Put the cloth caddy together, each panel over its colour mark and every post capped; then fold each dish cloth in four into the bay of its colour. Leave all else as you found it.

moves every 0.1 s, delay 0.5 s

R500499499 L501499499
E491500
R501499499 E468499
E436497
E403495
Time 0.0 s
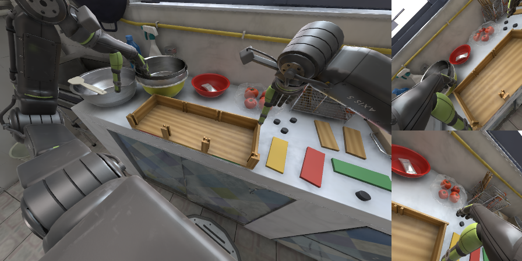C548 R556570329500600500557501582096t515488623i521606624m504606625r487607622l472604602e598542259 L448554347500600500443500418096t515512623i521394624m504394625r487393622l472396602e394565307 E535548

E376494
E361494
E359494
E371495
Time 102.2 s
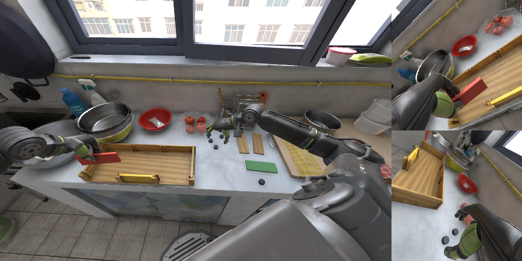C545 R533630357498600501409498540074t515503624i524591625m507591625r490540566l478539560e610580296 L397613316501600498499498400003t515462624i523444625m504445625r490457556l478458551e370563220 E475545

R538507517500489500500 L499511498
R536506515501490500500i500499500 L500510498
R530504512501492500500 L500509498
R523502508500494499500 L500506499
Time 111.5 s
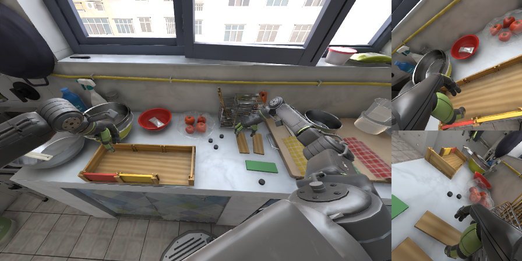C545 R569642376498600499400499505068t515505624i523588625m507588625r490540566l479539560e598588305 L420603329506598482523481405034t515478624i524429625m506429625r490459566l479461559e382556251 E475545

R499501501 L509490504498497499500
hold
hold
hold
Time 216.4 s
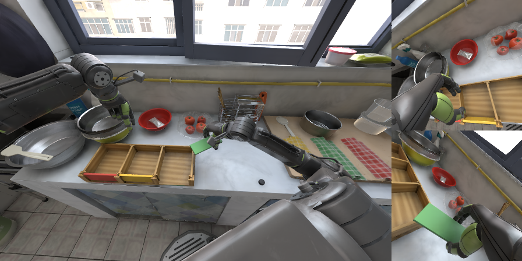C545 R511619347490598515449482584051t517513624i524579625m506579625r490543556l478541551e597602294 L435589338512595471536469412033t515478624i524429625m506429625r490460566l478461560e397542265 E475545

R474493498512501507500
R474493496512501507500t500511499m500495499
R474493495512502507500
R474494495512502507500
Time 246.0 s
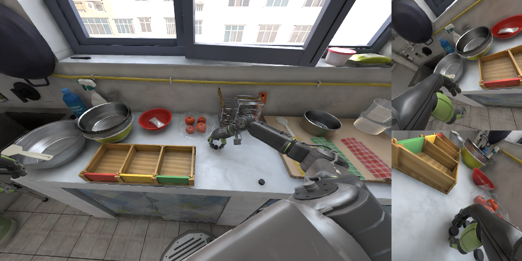C545 R528652363499600500404499530026t515526624i524566625m506567625r490540566l479539559e599595300 L368595285500600500545500411033t515478625i524429626m506429626r490460566l479461560e371553187 E475545

Rt501515496i499495498m500497498r500500497l500500497
Rt501515496i499493498m500494498
Ri499492498m500493498r500500497l501500497
Rr500500497
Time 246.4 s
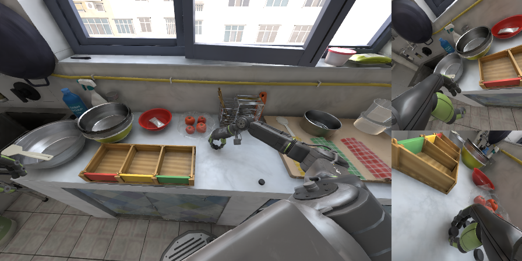C545 R528652363499600500404499530022t515526625i524562626m506563625r490540566l479539559e599595300 L368595285500600500545500411033t515478625i524429626m506429626r490460566l479461560e371553187 E475545

Rr500500497l501501498
Rr500500497l500500498
hold
Rr500501497l500500498
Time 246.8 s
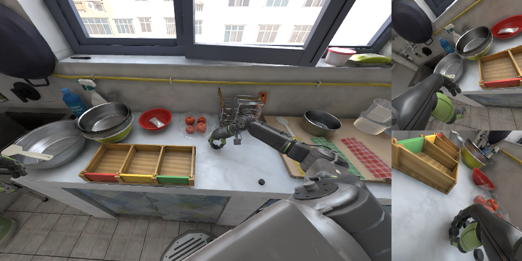C545 R528652363499600500404499529019t515529624i524562626m506564625r490540563l479539557e599595300 L368595286500600500545500411033t515478625i524429626m506429626r490460566l479461560e371553188 E475545

R501498499
R501496499
R500494499t502513496r500501498l500501499
R499492499
R499489498
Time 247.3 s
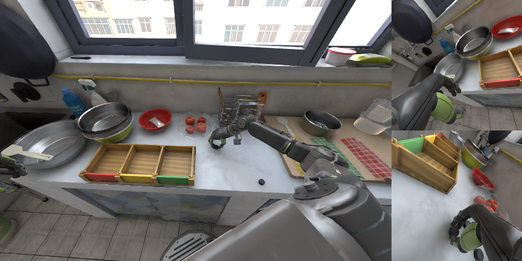C545 R528652363499600500404499530019t515529624i524561626m506563625r490540559l479539554e599595300 L368595286500600500545500411033t515478625i524429626m506429626r490460566l479461560e371553188 E475545

R499485495500499500500r499501499l500501499
R498480491500498500500
R496475487500497500500
R493471483500496499500
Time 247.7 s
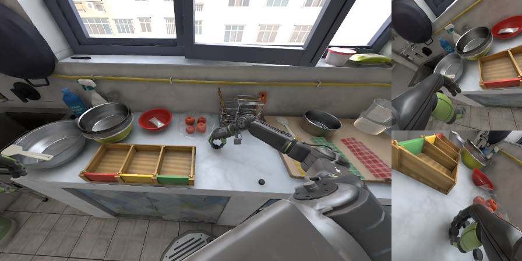C545 R528651362499600500404499529019t515529624i524562626m506563625r490541557l479540552e599594300 L368595286500600500545500411033t515478625i524429626m506429626r490460566l479461560e371553188 E475545

R490471480500495499500
R487474477500495500500
R485480474499494500500
R483486472499494500500
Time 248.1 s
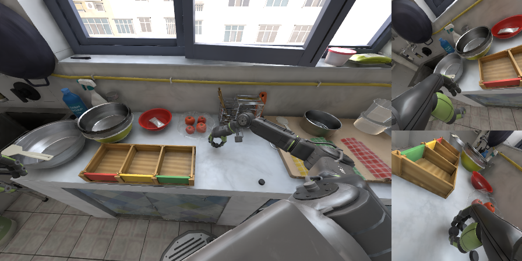C545 R527644360499600500404499528019t515529624i524562626m506563625r490542556l478541551e602590300 L368595286500600500545500411033t515478625i524429626m506429626r490460566l479461560e371553187 E475545

R480491470500494500500
R478493468500494501500
R477495467500493501500
R477496468499493501500
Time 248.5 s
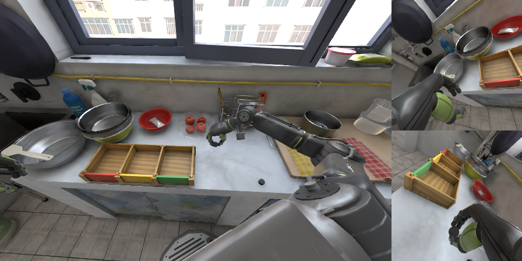C545 R522632350500600500402500519019t515529624i524562626m506563625r490542556l478541551e604586300 L368595286500600500545500411033t515478625i524429626m506429626r490460566l479461560e371553188 E475545

R478495469500493501500
R479494468500493500500
R480494468500494500500
R481495471499495501500
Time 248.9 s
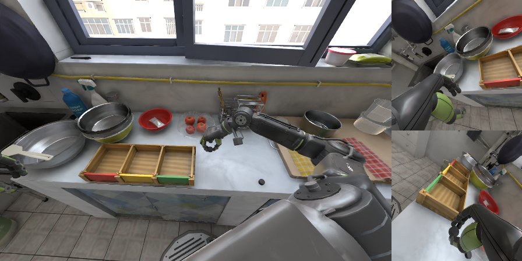C545 R514629338500600500401500511019t515529624i524562626m506563625r490542556l478541551e603588301 L368595286500600500545500411033t515478625i524429626m506429626r490460566l479461560e371553188 E475545

R484498475499496501500
R488501479500497500500
R490504483500498500500
R492506487
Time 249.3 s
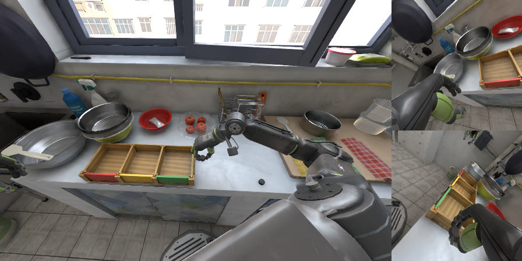C545 R503627323500600500400500500019t515529624i524562626m506563625r490542556l478541551e598592303 L368596286500600500545500411033t515478625i524429626m506429626r490460566l479461560e371553188 E475545

R494506490
R496505491
R497504493
R498502495
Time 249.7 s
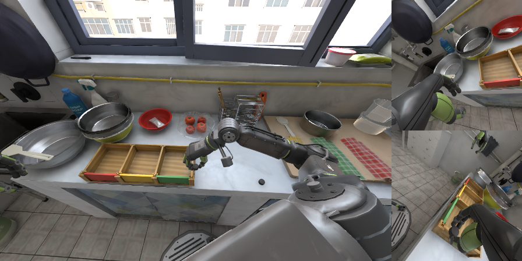C545 R498627315499600500400499496019t515529624i524562626m506563625r490542556l478541551e594597304 L368596286500600500545500411033t515478625i524429626m506429626r490460566l479461560e371553188 E475545

hold
hold
hold
hold
